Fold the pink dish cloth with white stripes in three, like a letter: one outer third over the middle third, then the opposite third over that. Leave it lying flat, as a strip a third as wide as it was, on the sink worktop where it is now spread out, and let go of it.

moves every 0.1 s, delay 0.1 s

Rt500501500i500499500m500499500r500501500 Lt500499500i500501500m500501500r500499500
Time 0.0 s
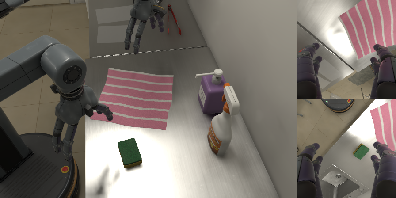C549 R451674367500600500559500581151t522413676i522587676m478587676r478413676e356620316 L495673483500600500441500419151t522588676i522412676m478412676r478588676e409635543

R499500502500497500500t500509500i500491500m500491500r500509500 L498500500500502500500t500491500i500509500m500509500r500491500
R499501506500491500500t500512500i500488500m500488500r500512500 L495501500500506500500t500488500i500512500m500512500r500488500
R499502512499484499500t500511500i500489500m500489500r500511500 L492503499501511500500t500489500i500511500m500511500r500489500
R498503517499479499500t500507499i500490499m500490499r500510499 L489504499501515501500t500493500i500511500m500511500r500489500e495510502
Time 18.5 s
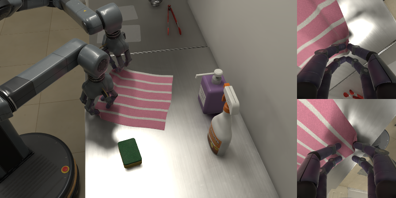C549 R450716428493599511418500443033t522478676i522530676m478525676r478477676e374642349 L467708478505599509428497569000t522509677i522490677m478492677r478506677e387661547

R502502502500500501500t500505500i500496500m500496500r500505500
R502502502t500505500i500496500m500496500r500505500
R502502502t500504500i500496500m500496500r500505500
R502502501t500504501i500496501m500496501r500505500
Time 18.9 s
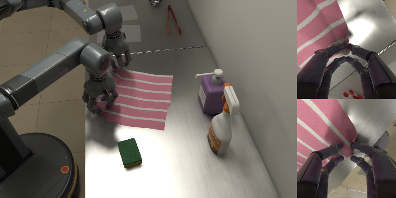C549 R451716429492599511418500443022t522484676i522525675m478520676r478483676e375642351 L467708478505599509428497569000t522509677i522490677m478492677r478506677e387661547

R502502501t500504501i500496501m500496501r500505500
R502502501t500504500i500496500m500495500r500506500
R502502502t500506500i500494500m500494500r500506500
R501501501t500505500i500494500m500494500r500506500
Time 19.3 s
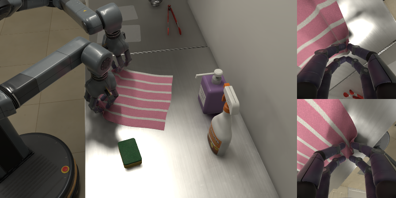C549 R452716430492599511418500443013t522489676i522522676m478515676r478489676e375642352 L467708478505599509428497569000t522509677i522490677m478492677r478506677e387661547

R500499500501500500500t500505500i500495500m500494500r500506500
Rt500505500i500495500m500494500r500505500
Ri500494500m500493499
Ri500494500m500492499
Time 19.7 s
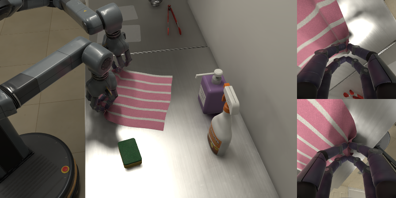C549 R453716430492599511418500443001t522496676i522516676m478510677r478494677e375642352 L467708478505599509428497569000t522509677i522490677m478492677r478506677e387661547

Ri500493499m500492498
Ri500492499r500505498
Rt500509496i500488495m500487494r500514494
Rt500518491i500476488m500475486r500526486
Rt500526485i500465480m500464478r500536477
Rt500526485i500464480m500463478r500537477
Rm500464478
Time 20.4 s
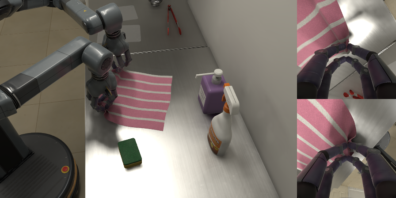C549 R453715430492599512418500443000t522496677i522514677m478507677r478495677e375642352 L467708478505599509428497569000t522509677i522490677m478492677r478506677e387661547

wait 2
R501495500500504500500
R503490500500508501500
R506487500500512502500t500520489i500472486m500471484r500529484
R508487500500514503500t500514493i500481491m500480490r500520490
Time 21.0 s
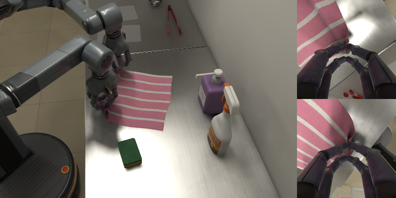C549 R454713430492599512413499450000t522496677i522514677m478507677r478495677e375641352 L467708478505599509428497569000t522509677i522490677m478492677r478506677e387661547

R506491500500510502500i500482492m500481491
hold
Rr500520490
hold
R499499500
